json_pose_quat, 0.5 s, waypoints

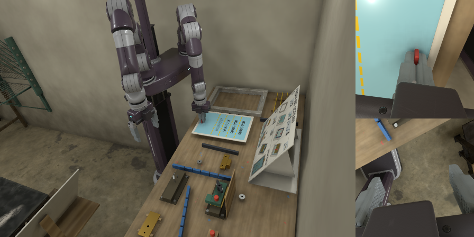R 322 -434 296, 0 0 -100, 0 -100 0, 94. L 265 -8 45, 0 0 -100, -96 -29 0, 5. Base. Camera 994 -870 904, -59 55 -59, 75 65 -15
{"right": {"position": [0.322, -0.434, 0.296], "rotation": [0.001, -1.000, 0.000, 0.001], "gripper": 0.094}, "left": {"position": [0.265, -0.008, 0.045], "rotation": [0.001, -0.802, 0.598, 0.000], "gripper": 0.005}, "base": [0.000, 0.000, 0.000]}

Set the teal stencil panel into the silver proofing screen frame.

{"right": {"rotation": [0.000, -1.000, 0.000, 0.000]}, "left": {"position": [0.264, -0.008, 0.092], "gripper": 0.000}}
